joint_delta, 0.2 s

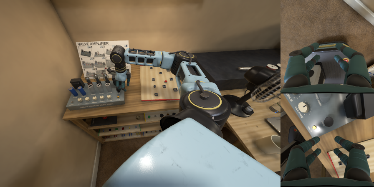R joints 73 62 -72 103 81 -93 102, 478 -302 951, 2 -1 -100, 44 -90 2, 36, tips 18 -26 131, 19 26 131, -19 25 131, -19 -25 131. L joints -1 30 -87 42 -152 14 50, 51 316 418, -10 0 -99, 98 -17 -10, 40, tips 19 28 131, 19 -28 131, -19 -28 131, -19 27 131. Torso joints 702. Base. Head -47 50. Camera 105 -57 1398, 44 -47 -77, -73 -68 0

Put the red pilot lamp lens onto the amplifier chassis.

R478634518525534518444500t500500500i500500500m500500500r500501500 L500501500502500501500499t500500500i500500500m500499500r500501500 B500500500
